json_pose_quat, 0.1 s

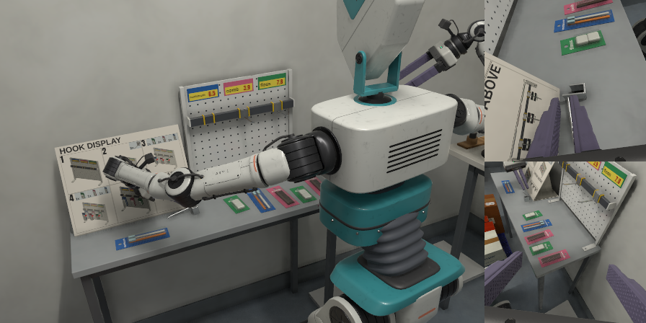R 288 -336 397, 53 58 -63, 76 -65 3, 128. L 546 392 68, 9 -72 -69, -99 1 -13, 16. Base. Camera -649 733 804, 80 -40 -45, -47 -88 -6
{"right": {"position": [0.288, -0.336, 0.397], "rotation": [0.165, -0.817, -0.382, -0.400], "gripper": 0.128}, "left": {"position": [0.546, 0.392, 0.068], "rotation": [0.233, 0.629, -0.670, 0.316], "gripper": 0.016}, "base": [0.000, 0.000, 0.000]}

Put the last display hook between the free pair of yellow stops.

{"left": {"position": [0.546, 0.390, 0.063], "rotation": [0.233, 0.630, -0.670, 0.316]}}
